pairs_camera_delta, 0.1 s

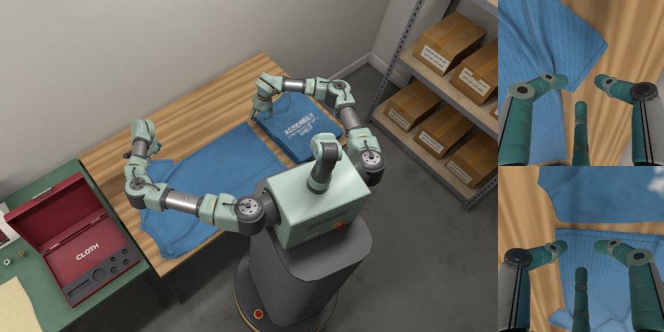R 47 -229 1868, -10 41 90, 13 91 -40, 40, tips 0 -28 147, 24 14 147, -24 14 147. L -420 -44 1755, -13 37 92, -92 -38 3, 40, tips 0 28 147, 24 -14 146, -24 -14 146. Base. Camera 2445, 2 -50 -87

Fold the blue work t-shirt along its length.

R: position x=-33 y=+6 z=+27 rotation rx=-0.7 ry=+3.1 rz=+6.0 grip=+1 thumb thumb_x=+0 thumb_y=+0 thumb_z=+0 index index_x=+0 index_y=+0 index_z=+0 middle middle_x=+0 middle_y=+0 middle_z=+0 | L: position x=-28 y=+3 z=+27 rotation rx=-0.9 ry=+2.9 rz=+7.9 grip=+1 thumb thumb_x=+0 thumb_y=+0 thumb_z=+0 index index_x=+0 index_y=+0 index_z=+0 middle middle_x=+0 middle_y=+0 middle_z=+0 | base forward=+0 left=+0 turn_left=+0.0
